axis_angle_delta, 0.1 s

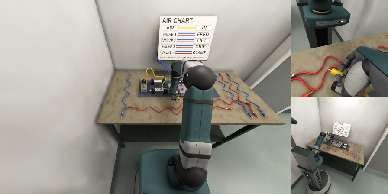R 493 -73 915, -20 -47 -86, -67 71 -23, 0, tips 17 36 106, 18 57 108, 6 45 63. Base. Head 0 49. Camera 18 172 1473, 66 0 -75, -1 -100 0

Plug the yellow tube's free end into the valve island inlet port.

position: 1.4 0.9 0.5; rotation: -0.28 -0.90 -0.35 17.7; gripper: 0.0; thumb: 0.3 2.0 -1.2; index: 0.5 -2.0 -1.5; middle: 0.0 0.0 0.0
base: 0.0 0.0 0.0
head: -0.1 0.0
